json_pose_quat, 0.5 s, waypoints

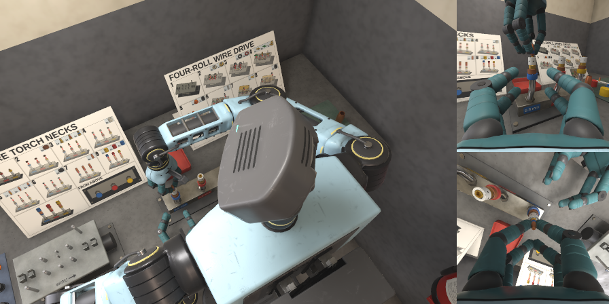R 373 132 181, 0 0 -100, -47 88 0, 3, tips 18 -9 132, 19 11 131, -19 6 130, -19 -5 130. L 290 151 120, 90 -38 22, -39 -92 0, 42, tips 19 29 131, 19 -30 132, -19 -29 131, -19 29 131. Base. Camera -88 165 1079, 45 -23 -86, -49 -87 -2
{"right": {"position": [0.373, 0.132, 0.181], "rotation": [0.000, 0.240, -0.971, 0.002], "gripper": 0.003, "thumb": [0.018, -0.009, 0.132], "index": [0.019, 0.011, 0.131], "middle": [-0.019, 0.006, 0.130], "ring": [-0.019, -0.005, 0.130]}, "left": {"position": [0.290, 0.151, 0.120], "rotation": [0.155, 0.613, -0.124, 0.765], "gripper": 0.042, "thumb": [0.019, 0.029, 0.131], "index": [0.019, -0.030, 0.132], "middle": [-0.019, -0.029, 0.131], "ring": [-0.019, 0.029, 0.131]}, "base": [0.000, 0.000, 0.000]}

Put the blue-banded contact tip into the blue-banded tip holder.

{"right": {"position": [0.374, 0.132, 0.180], "gripper": 0.010, "thumb": [0.018, -0.013, 0.132], "index": [0.019, 0.016, 0.131], "middle": [-0.019, 0.011, 0.131], "ring": [-0.019, -0.010, 0.131]}, "left": {"index": [0.019, -0.029, 0.131], "middle": [-0.019, -0.028, 0.131]}}
